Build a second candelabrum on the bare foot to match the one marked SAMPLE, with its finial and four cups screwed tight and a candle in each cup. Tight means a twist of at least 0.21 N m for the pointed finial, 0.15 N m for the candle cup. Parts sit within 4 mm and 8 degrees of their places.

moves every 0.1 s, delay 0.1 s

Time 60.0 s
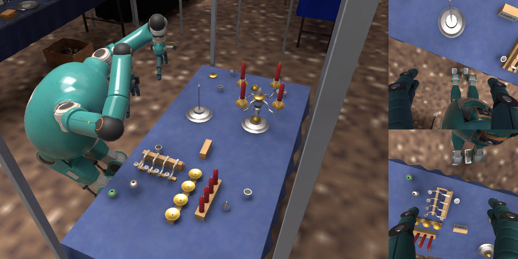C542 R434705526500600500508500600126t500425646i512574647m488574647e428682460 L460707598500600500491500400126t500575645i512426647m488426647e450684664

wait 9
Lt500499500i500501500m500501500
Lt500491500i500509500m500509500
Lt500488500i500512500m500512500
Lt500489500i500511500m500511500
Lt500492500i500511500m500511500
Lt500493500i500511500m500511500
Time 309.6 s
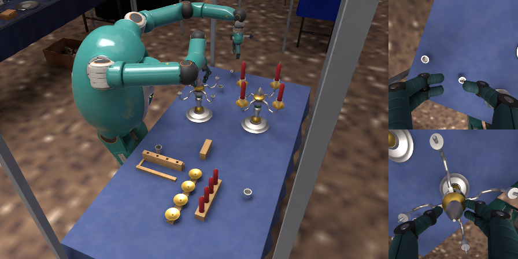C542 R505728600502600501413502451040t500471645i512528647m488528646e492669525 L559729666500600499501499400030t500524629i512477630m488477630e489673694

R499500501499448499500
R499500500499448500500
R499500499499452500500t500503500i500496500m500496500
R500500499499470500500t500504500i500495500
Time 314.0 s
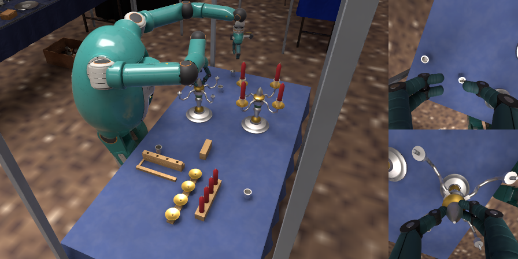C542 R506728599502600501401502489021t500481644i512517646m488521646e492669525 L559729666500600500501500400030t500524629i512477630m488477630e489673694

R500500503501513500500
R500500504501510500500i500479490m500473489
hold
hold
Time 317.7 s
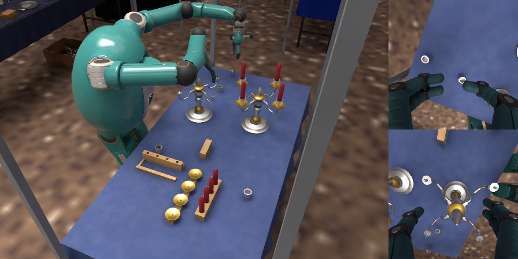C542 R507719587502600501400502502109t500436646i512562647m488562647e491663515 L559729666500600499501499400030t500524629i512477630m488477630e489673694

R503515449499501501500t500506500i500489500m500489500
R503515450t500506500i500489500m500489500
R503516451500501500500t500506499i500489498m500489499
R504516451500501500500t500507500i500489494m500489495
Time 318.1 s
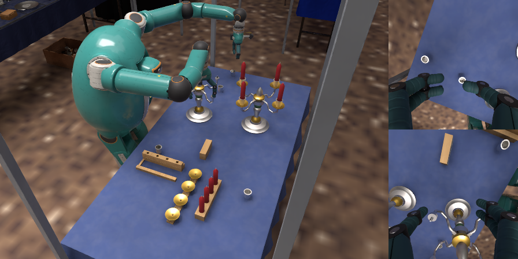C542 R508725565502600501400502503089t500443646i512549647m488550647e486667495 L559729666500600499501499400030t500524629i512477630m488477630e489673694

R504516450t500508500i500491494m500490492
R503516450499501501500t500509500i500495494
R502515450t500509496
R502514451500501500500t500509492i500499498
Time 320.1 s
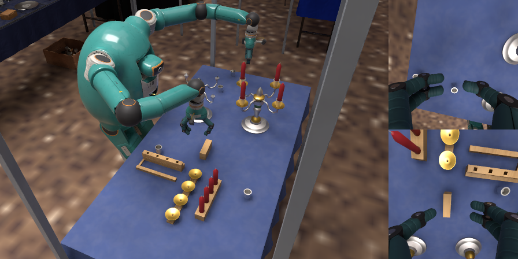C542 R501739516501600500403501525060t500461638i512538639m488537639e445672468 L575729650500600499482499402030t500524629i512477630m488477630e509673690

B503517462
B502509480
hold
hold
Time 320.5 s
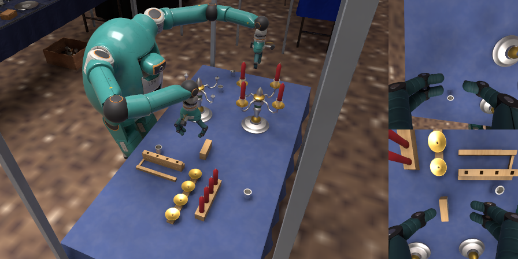C542 R496739514501600500406501534060t500461638i512538639m488537639e434672472 L583729640500600499473499404030t500524629i512477630m488477630e523673686

hold
hold
hold
R499501495
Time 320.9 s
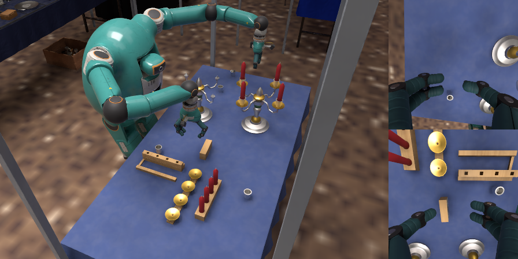C542 R496739514501600500406501534060t500461638i512538639m488537639e434672472 L582729640500600499473499404030t500524629i512477630m488477630e523673686

R497503487
R493507475500501500500
R490511465
R488514456500501500500
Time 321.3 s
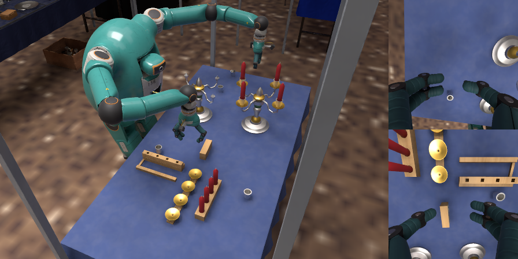C542 R494741506501600500406501535060t500461638i512538639m488537639e430672471 L583729640500600499473499404030t500524629i512477630m488477630e523673686

R488515452500501500500
R488515450
R488515451500501500500
R489516451
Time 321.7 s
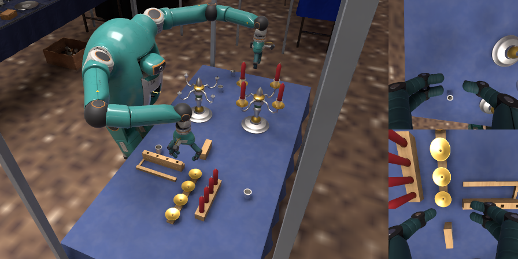C542 R489747485501600500407501536060t500461638i512538639m488537639e419672467 L582729640500600499473499404030t500524629i512477630m488477630e523673686

R489516451499501500500
R489516450
R489515450500501500500
R490513452500502500500
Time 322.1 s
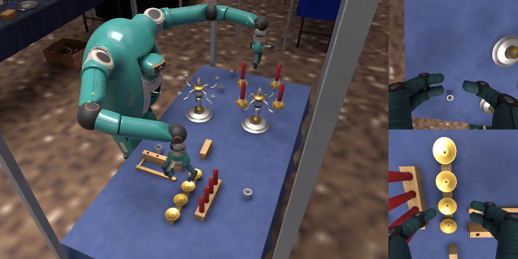C542 R484754463501600500407501537060t500461638i512538639m488537639e413674466 L582729640500600499473499404030t500524629i512477630m488477630e523673686

R491512455e502504500
R492511462
R494509468499500500500
R494508475
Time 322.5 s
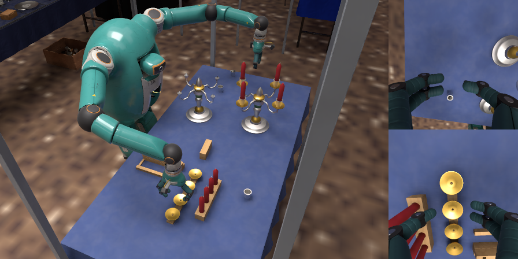C542 R481759445501600501408500539060t500461638i512538639m488537639e413676466 L583729640500600499473499404030t500524629i512477630m488477630e523673686

R495506480499501500500
R497504486
R498503492
R499502496
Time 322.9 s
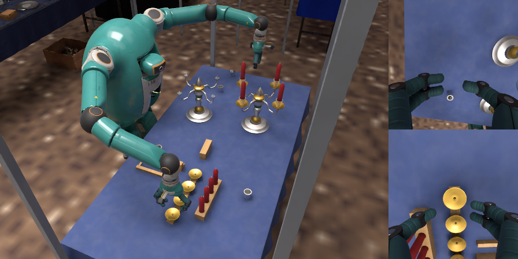C542 R479762437501600500408501539060t500461638i512538639m488537639e414679467 L582729640500600499473499404030t500524629i512477630m488477630e523673686

R499501497
R500500499
hold
hold
R500506500
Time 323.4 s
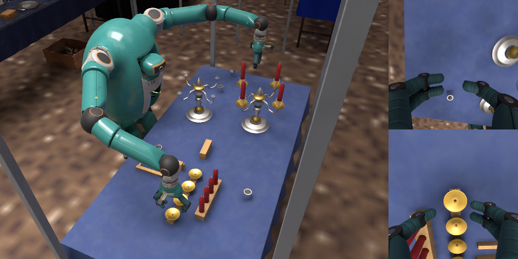C542 R479762436501600500408501539060t500461638i512538639m488537639e414679467 L582729640500600499473499404030t500524629i512477630m488477630e523673686

R499512500501500501500
R498520500
R498524500
R498523500
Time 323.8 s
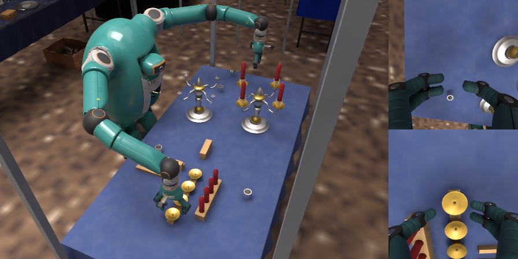C542 R478767436500600501408499539060t500461638i512538639m488537639e416682467 L583729640500600499473499404030t500524629i512477630m488477630e523673686

R498518499
R500515499
R500512500
R500508500
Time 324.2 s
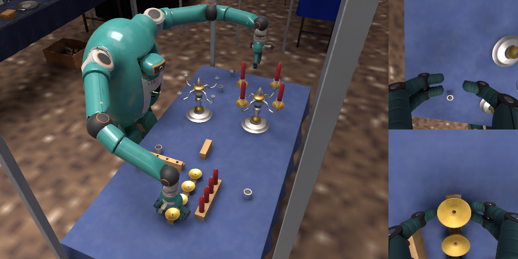C542 R478776436500600501408499539060t500461638i512538639m488537639e418687468 L582729640500600499473499404030t500524629i512477630m488477630e523673686

R500505500
hold
hold
Rt500502498i500496495m500496495
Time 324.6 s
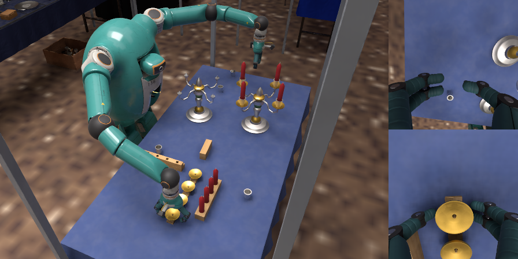C542 R478778436500600500408500539060t500461637i512538639m488537639e418688469 L583729640500600499473499404030t500524629i512477630m488477630e523673686

Rt500512492i500488492m500489492
Ri500488493m500489493
Ri500491496m500491496
Ri500498499m500498499
Rt500492506i500499499m500499499
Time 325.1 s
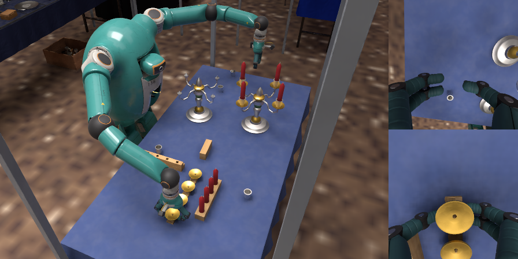C542 R478778436500600500408500539038t500472630i512527631m488527631e418688469 L583729640500600499473499404030t500524629i512477630m488477630e523673686

Rt500496504i500496498m500496498
Rt500501501i500493497m500493497
Rt500507497i500492498m500492498
R500499500t500506496
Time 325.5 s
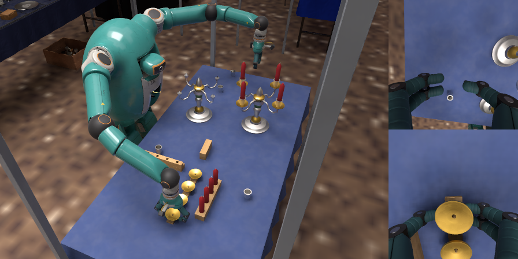C542 R478778436500600500408500539038t500468633i512523629m488523630e418688469 L582729640500600499473499404030t500524629i512477630m488477630e523673686

R500497500t500506495
R500493500i500500501m500499500
R499490500t500501498i500502501m500502501
R499487500t500499500i500503501m500503501
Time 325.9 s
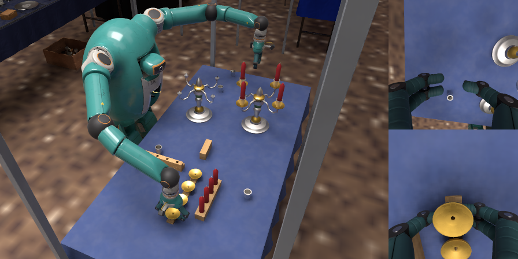C542 R478777436500600500408500539025t500476628i512518629m488518629e418688468 L583729640500600499473499404030t500524629i512477630m488477630e523673686

R500485500i500503501m500503501
R500484500t500499501i500503501m500503501
R500485501t500499501
R501488501
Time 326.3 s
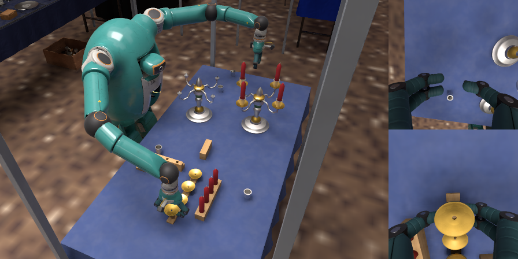C542 R477771436500600500408500539029t500475628i512521630m488521630e416684467 L583729640500600499473499404030t500524629i512477630m488477630e523673686

R500492500t500499500i500501500m500501500
R500496500t500499500
Rm500501500
hold
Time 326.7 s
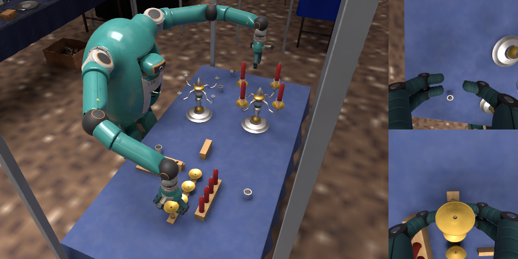C542 R477767436500600500408500539032t500474629i512523630m488523630e415682467 L583729640500600499473499404030t500524629i512477630m488477630e523673686

hold
R503494503500498500500
R506487506500497500500t500499500
R512476511500494500500i500501500
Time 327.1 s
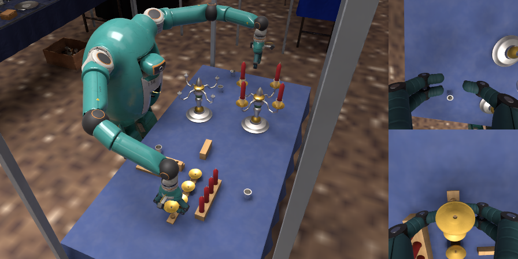C542 R478766437500600500408499538033t500473629i512523630m488523630e415681467 L582729640500600499473499404030t500524629i512477630m488477630e523673686

R517467516500491500500
R520459521500489500500
R521456524500489500500
R522455525500488500500t500501500i500499500
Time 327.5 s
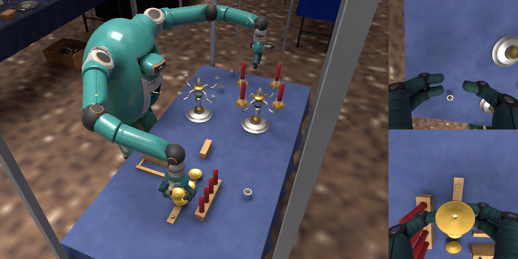C542 R485753443500600500404500527034t500472629i512524630m488523630e416675467 L583729640500600499473499404030t500524629i512477630m488477630e523673686

R521455525500488500500m500499500
R521455525501488500500
R521455525501488500500
R522455525500488500500
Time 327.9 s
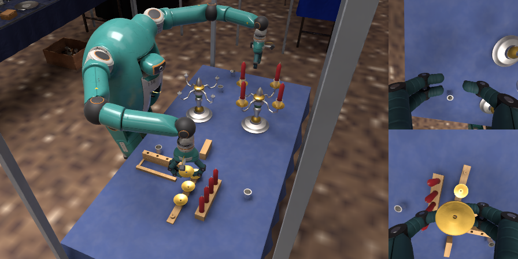C542 R494733454500600500400500509033t500473629i512523630m488523630e420668468 L583729640500600499473499404030t500524629i512477630m488477630e523673686

R521457525500489501500
R520460527500488501500e520483508
R519466530500488500500m500501500
R518476537501488500500
